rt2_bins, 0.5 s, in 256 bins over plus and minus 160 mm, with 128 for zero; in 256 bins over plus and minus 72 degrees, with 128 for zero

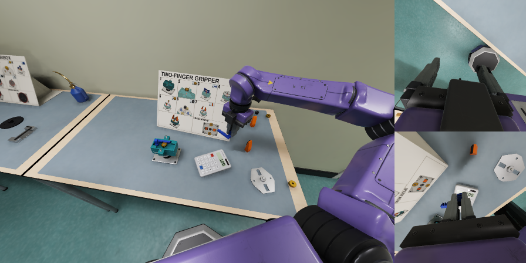R 435 -249 955, 0 -1 -100, -90 -44 1, 11. L 398 481 1074, 0 0 -100, 0 -100 0, 94. Base. Head -15 48. Camera 126 -20 1354, 65 -17 -74, -26 -97 0

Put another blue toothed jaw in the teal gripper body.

0 143 207 129 128 128 154 255 128 128 128 128 128 128 0 128 128 128 128 128
